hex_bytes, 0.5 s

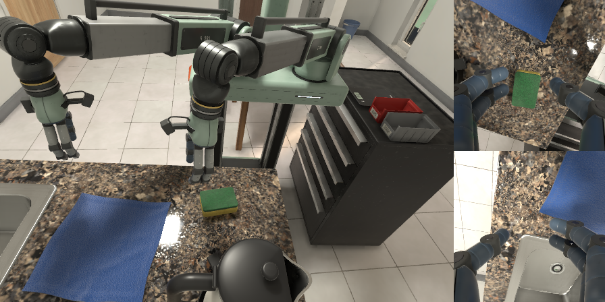R -339 434 446, 0 100 0, 32 0 -95, 49, tips 0 -34 146, 12 32 146, -12 32 146. L -41 431 391, -15 98 -10, -33 4 94, 49, tips 0 34 145, 12 -33 146, -12 -33 146. Camera 1503, 5 69 72, 100 -8 0

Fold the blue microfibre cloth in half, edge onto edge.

79F9E5A6B7F57EBBC89B08008008008008008008008008009B384EAE37CF891BCD9A8800800800800800800800800800
